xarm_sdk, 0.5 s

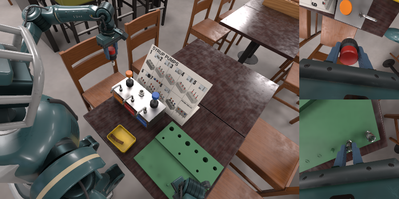R 289 -476 51, 0 0 -100, -26 -97 0, 16. L 480 183 304, 0 0 -100, -100 -10 0, 44. Base. Camera 122 -376 850, 45 35 -82, 69 -72 7
right.set_servo_cartesian([289.3, -475.6, 51.1, 179.8, 0.1, -15.0])
right.set_gripper_position(125)
left.set_servo_cartesian([480.3, 183.4, 304.0, 179.9, -0.2, -84.5])
left.set_gripper_position(339)
base.move(0.0, 0.0, 0.0)

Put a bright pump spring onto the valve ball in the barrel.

right.set_servo_cartesian([289.7, -475.2, 131.7, 179.9, -0.1, -15.1])
right.set_gripper_position(70)
left.set_servo_cartesian([480.3, 183.4, 304.3, 179.9, -0.2, -84.5])
left.set_gripper_position(261)
base.move(0.1, 0.0, 0.0)
